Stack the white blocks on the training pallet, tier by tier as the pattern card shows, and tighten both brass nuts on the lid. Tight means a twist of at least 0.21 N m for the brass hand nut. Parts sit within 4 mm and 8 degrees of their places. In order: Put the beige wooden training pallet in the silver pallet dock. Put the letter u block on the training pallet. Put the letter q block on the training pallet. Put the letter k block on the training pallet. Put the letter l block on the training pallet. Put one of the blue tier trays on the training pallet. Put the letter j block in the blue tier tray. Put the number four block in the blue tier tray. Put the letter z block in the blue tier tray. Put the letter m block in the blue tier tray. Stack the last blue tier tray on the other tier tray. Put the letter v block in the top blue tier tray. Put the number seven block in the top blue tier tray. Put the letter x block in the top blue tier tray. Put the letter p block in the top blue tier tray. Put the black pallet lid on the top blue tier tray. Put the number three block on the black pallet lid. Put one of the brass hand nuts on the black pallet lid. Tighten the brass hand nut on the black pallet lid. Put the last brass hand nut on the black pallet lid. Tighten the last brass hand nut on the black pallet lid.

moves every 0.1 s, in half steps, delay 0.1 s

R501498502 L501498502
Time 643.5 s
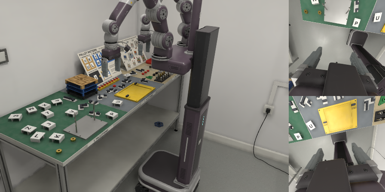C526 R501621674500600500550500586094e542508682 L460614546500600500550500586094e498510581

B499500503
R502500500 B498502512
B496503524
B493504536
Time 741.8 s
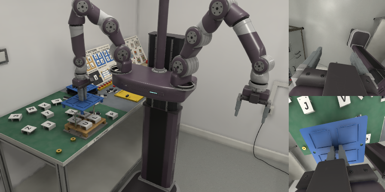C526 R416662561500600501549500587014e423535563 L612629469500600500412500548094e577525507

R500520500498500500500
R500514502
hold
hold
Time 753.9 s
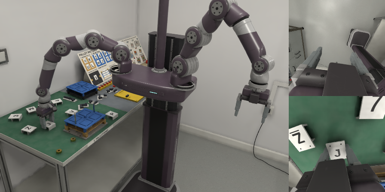C526 R363704558500600500544500590052e394585564 L612629469500600500412500548094e577525507

R502500500500500500490
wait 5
R500496502
R500492502
R502486500
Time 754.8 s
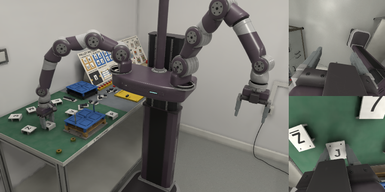C526 R363704558500600500544500590052e394585564 L612629469500600500412500548094e577525507

R502480500
R500468500
R501458502
R504444501
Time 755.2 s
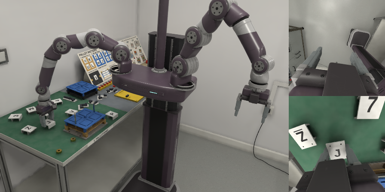C526 R363700558500600500544500590052e395581564 L612629469500600500412500548094e577525507

R512434503
R528424503
R548420506500502500500
R568426507
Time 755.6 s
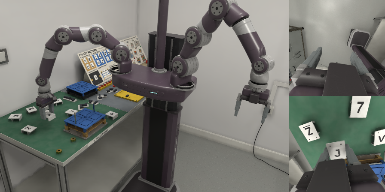C526 R365687558500600500544500590052e399568565 L612629469500600500412500548094e577525507

R582438508500504498500
R593452509
R597464508499504496500
R601470509
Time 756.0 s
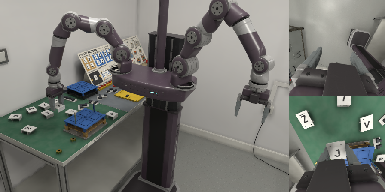C526 R382673559499600500546501589052e409552566 L612629469500600500412500548094e577525507

R605472510500504498500
R606478512
R606482514
R605488518
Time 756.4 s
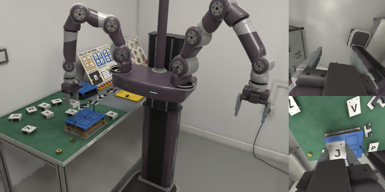C526 R403667561499600500548501587052e420542566 L612629469500600500412500548094e577525507

R600496519e567492511 Le500498500
R586518518e578518518 Le500498500
R569542513e566542515 Le500498500
R539554508e539556510 Le500498500
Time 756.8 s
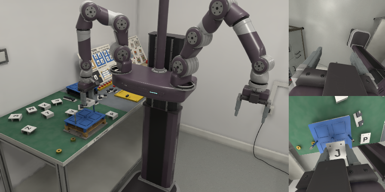C526 R424667564499600500549500587052e433541567 L612629469500600500412500548094e577525507

R512556503
R498550501
R498540501e509540506 Le500498500
R500528502
